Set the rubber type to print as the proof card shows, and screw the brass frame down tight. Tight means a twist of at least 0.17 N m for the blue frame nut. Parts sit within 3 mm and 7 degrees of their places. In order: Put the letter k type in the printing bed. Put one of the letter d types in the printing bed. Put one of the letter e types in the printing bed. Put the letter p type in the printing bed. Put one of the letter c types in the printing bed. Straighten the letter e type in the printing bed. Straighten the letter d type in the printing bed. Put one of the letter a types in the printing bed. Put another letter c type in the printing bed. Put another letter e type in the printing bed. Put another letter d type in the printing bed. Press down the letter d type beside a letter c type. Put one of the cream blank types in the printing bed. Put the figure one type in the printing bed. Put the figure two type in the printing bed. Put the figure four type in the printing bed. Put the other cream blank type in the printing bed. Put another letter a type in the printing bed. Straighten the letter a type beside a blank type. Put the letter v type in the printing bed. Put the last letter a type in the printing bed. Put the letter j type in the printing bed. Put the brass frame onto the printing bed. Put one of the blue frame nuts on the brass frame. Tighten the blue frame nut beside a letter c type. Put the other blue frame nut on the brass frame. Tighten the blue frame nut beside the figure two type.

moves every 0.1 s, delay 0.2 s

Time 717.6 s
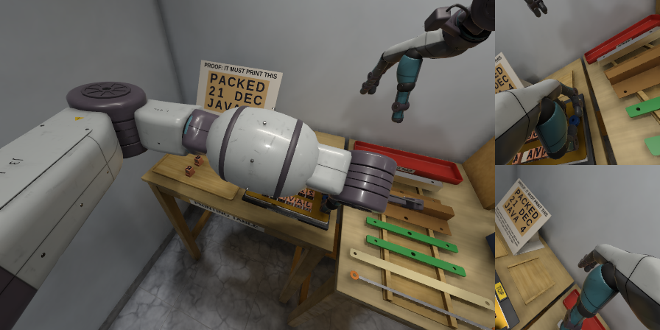C546 R585560365500600500495500600119t521486652i530630654m506630654e657564269 L555616327500600500481500402002t512460633i537431635m509445590e439550328 E497546

Lt508503499i494494499
Lt513504500i489494500
Lt513503500i489496500
Lt508500500i493500500
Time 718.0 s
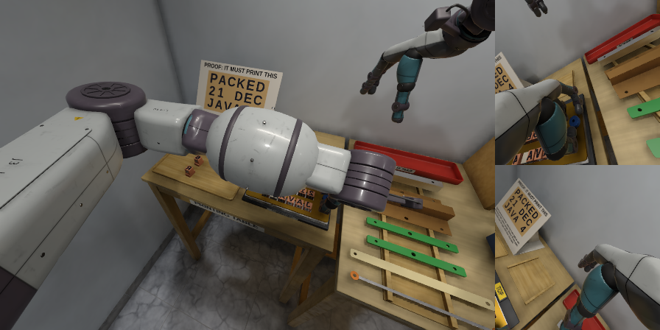C546 R585560365500600500495500600119t521486652i530630654m506630654e656564269 L555616327500600500481500402009t512463633i538424635m509445590e438550328 E497546

Lt503497499i497505499
Lt501494499i499508499
Lt499494499i500507499
Li501505499
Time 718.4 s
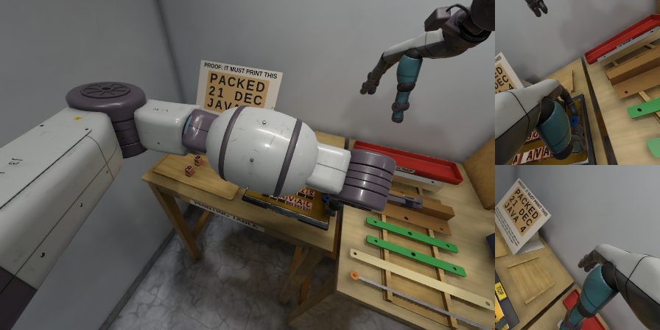C546 R585560365500600500495500600119t521486652i530630654m506630654e656564269 L555616327500600500481500402011t525465633i527422635m509445590e438550328 E497546

Lt498495499i503505499
Lt497495498i504505498
Lt495494498i504505498
Lt495493498i504506498
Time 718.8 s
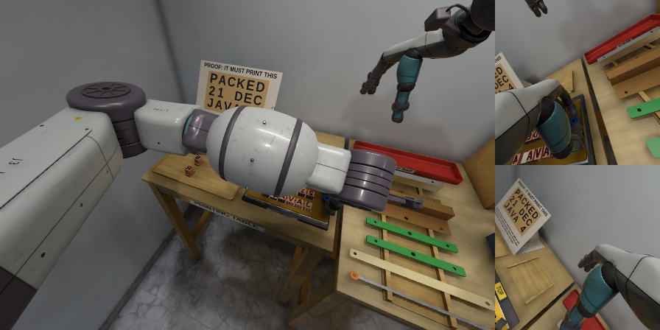C546 R585560365500600500495500600119t521486652i530630654m506630654e656564269 L555616327500600500481500402008t524463633i528425635m509445590e438550328 E497546

Lt495492498i504506498
Lt496492499i503506499
Lt497492499i502505499
Lt497497500i503500501
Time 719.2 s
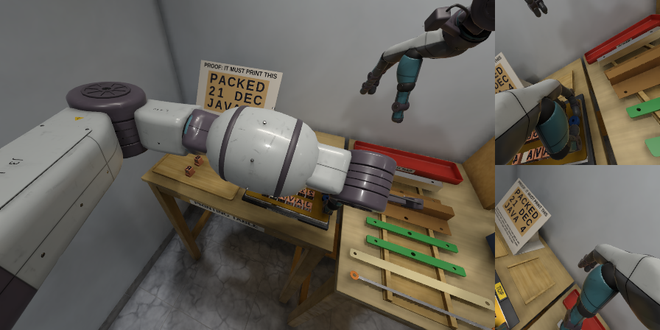C546 R585560365500600500495500600119t521486652i530630654m506630654e656564269 L555616327500600500481500402005t517462633i534428635m509445590e438550328 E497546

Lt496499499i504497500
Lt496501499i504495500
Lt499502499i502495500
Lt505503500i496494500
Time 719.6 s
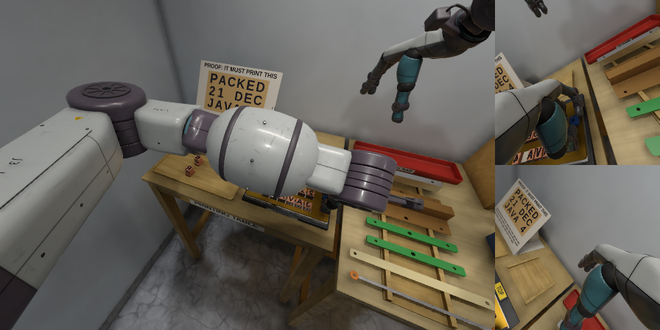C546 R585560365500600500495500600119t521486652i530630654m506630654e657564269 L555615327500600500481500402003t511460633i539430635m509445590e438550328 E497546

Lt511504500i490494500
Lt513503500i488495500
Lt510501500i491499500
Lt505498499i495503499
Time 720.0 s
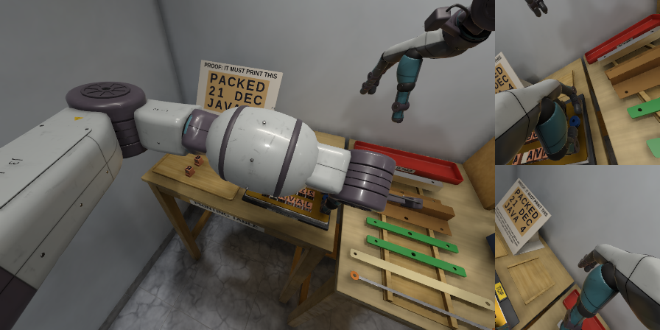C546 R585560365500600500495500600119t521486652i530630654m506630654e657564269 L555616327500600500481500402012t517465633i533421635m509445590e438550328 E497546

L500501500t502495499i499507499
Lt501494499i500508499
Lt499495499i501506499
L500500500t498495499i502505499
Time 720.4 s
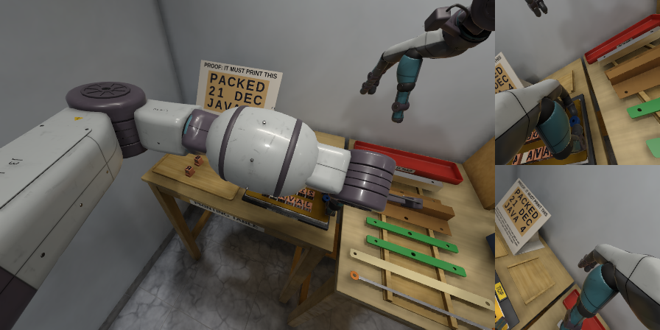C546 R585560365500600500495500600119t521486652i530630654m506630654e656564269 L555616327500600500481500402010t524464632i527423635m509445590e438550328 E497546

Lt497495498i503505498
Lt496494498i504505498
Lt495494498i504506498
Lt495493499i505506499
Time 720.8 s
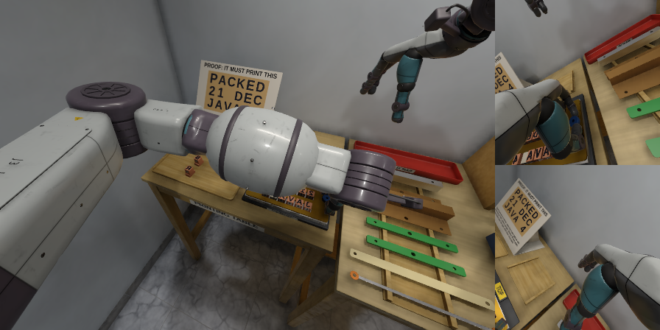C546 R585560365500600500495500600119t521486652i530630654m506630654e656564269 L555616327500600500481500402008t523463633i528425635m509445590e438550328 E497546

Lt496492499i504506499
Lt497491499i503506499
Lt498492498
Lt496498499i503499500
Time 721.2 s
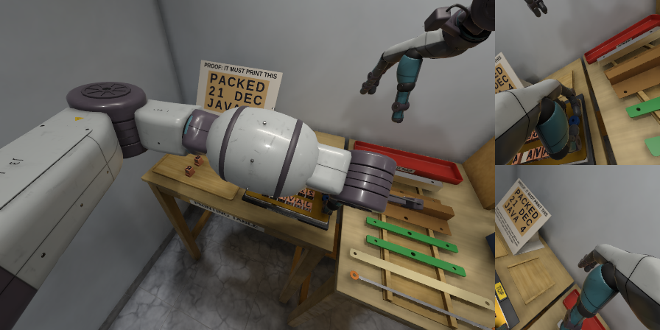C546 R585560365500600500495500600119t521486652i530630654m506630654e656564269 L555616327500600500481500402004t516461633i535429635m509445590e438550328 E497546

Lt495501499i504495500
Lt496502499
Lt502503500i499494500
Lt509504500i492494500
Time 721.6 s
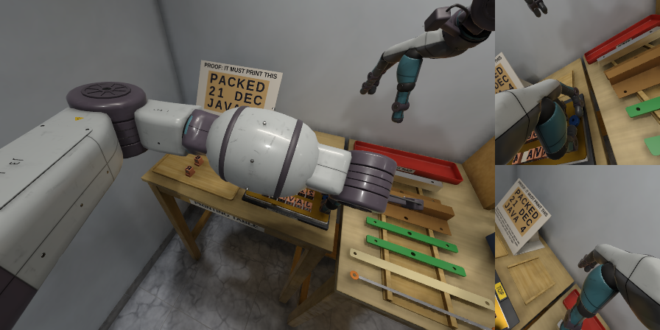C546 R585560365500600500495500600119t521486652i530630654m506630654e656564269 L555616327500600500481500402003t510461633i539429635m509445590e438550328 E497546

Lt513504500i488494500
Lt512502500i489497500
Lt507499500i494501500
Lt503496499i498505499
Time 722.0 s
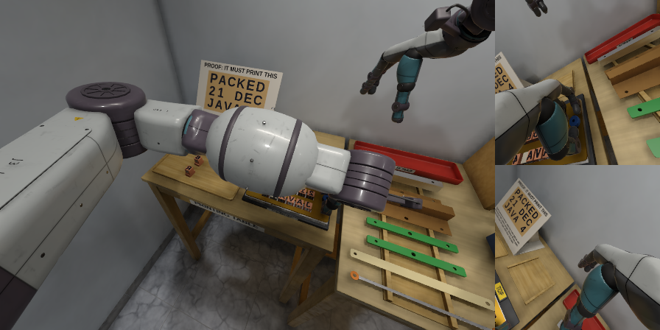C546 R585560365500600500495500600119t521486652i530630654m506630654e657564269 L555616327500600500481500402012t517465633i533421635m509445590e438550328 E497546

Lt501494499i500508499
Lt500494499i501507499
Lt499495499
Lt498495498i503505498
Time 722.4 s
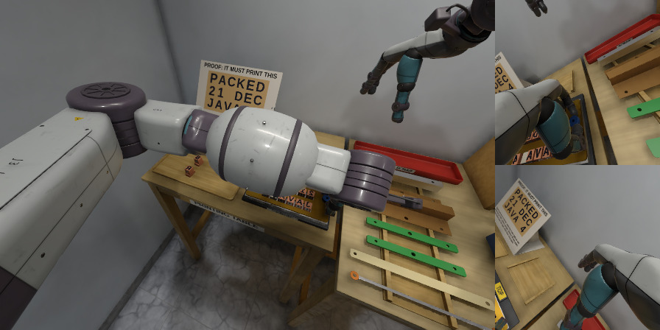C546 R585560365500600500495500600119t521486652i530630654m506630654e656564269 L555616327500600500481500402009t524464633i527424635m509445590e438550328 E497546

Lt497495498i504505498
Lt495494499i504506498
Lt494493499i504506498
Lt495492499i504506499
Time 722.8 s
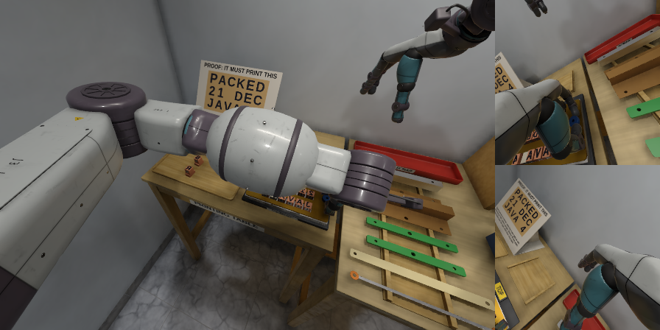C546 R585560365500600500495500600119t521486652i530630654m506630654e656564269 L555616327500600500481500402007t522463633i531426635m509445590e438550328 E497546

Lt496492498
Lt497492498i502505499
Lt496497499i503500500
Lt495500499i504497500
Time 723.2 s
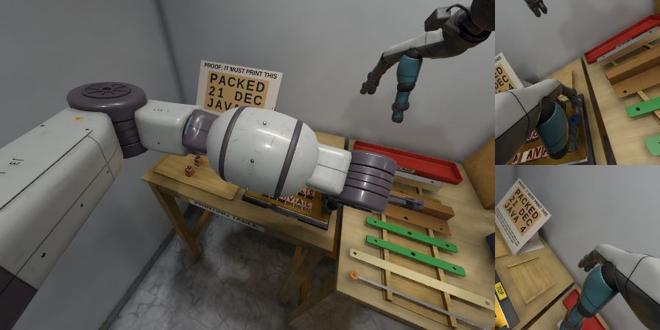C546 R585560365500600500495500600119t521486652i530630654m506630654e656564269 L556616327500600500481500402003t514461633i537430635m509445590e439550328 E497546

Lt496501499i504495500
Lt500502499i501495500
Lt506503500i495494500
Lt512504500i490494500
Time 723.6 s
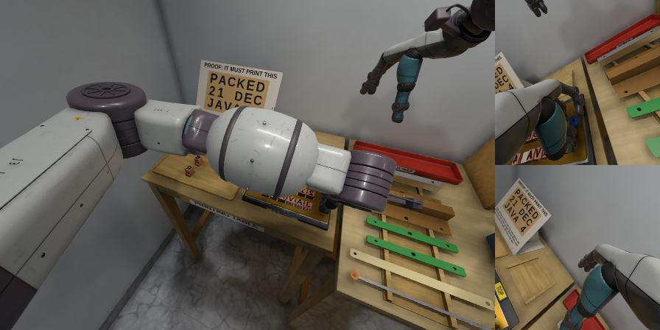C546 R585560365500600500495500600119t521486652i530630654m506630654e657564269 L555616327500600500481500402006t509462632i541426635m509445590e438550328 E497546

Lt513503500i488495500
Lt509500500i492499500
Lt504497500i496504500
Lt501495499i499507499
